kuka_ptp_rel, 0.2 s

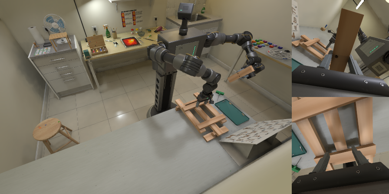R joints 105 -4 -124 99 -52 12 15, 454 -5 138, -5 3 -100, -5 -100 -2, 70. L joints 76 82 -107 98 9 73 -82, 420 364 298, 0 -100 0, -87 0 49, 47. Torso joints 787. Base. Camera 921 -689 975, -64 26 -73, 40 92 -2

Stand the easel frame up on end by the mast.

R: PTP_REL {A1 -2.03, A2 -1.55, A3 -1.57, A4 -0.97, A5 -0.03, A6 -2.84, A7 -1.23}
L: PTP_REL {A1 0.07, A2 0.06, A3 -0.04, A4 0.12, A5 -0.11, A6 -0.07, A7 -0.09}
L: GRIP(37.5)
